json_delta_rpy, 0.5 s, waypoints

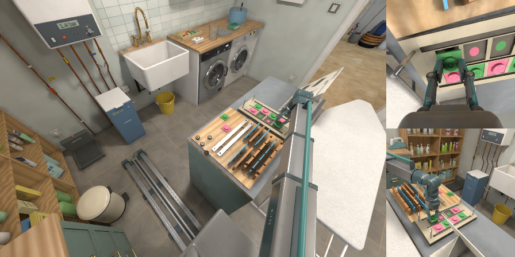R 838 276 905, 5 6 -100, 19 98 7, 32. Base. Camera 6 225 1613, 42 45 -79, 73 -68 0

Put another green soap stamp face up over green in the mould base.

{"arm": {"position": {"x": 1.5, "y": -1.3, "z": -8.8}, "rotation": {"roll": -0.1, "pitch": -0.1, "yaw": 0.0}, "grip": 0.00}, "base": {"forward": 0.0, "left": -0.7, "turn_left": 0.0}}
